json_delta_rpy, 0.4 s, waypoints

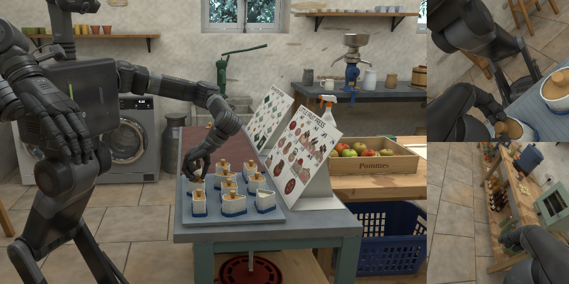R 371 -361 362, 0 0 -100, 100 0 0, 96, tips 15 -12 123, 21 106 124, 4 106 125, -13 107 122, -28 104 102. L 349 182 90, 0 2 -100, 91 42 1, 18, tips 14 -31 124, 24 -63 125, 7 -64 125, -10 -43 56, -22 -41 51. Base. Camera 902 -796 587, -43 85 -32, 89 45 0

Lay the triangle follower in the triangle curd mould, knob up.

{"right": {"position": {"x": -0.4, "y": 0.5, "z": 0.3}, "rotation": {"roll": -0.1, "pitch": -0.1, "yaw": 0.0}}, "left": {"position": {"x": -0.3, "y": 0.1, "z": 37.0}, "rotation": {"roll": -0.3, "pitch": 0.5, "yaw": -0.5}, "grip": 0.25, "thumb": {"thumb_x": 0.0, "thumb_y": 3.6, "thumb_z": 0.0}, "index": {"index_x": 0.1, "index_y": -2.8, "index_z": 0.0}, "middle": {"middle_x": 0.0, "middle_y": -2.8, "middle_z": 0.0}, "ring": {"ring_x": 0.0, "ring_y": 1.7, "ring_z": 5.6}, "little": {"little_x": 0.3, "little_y": 1.5, "little_z": 5.7}}, "base": {"forward": 0.2, "left": -0.2, "turn_left": 0.0}}
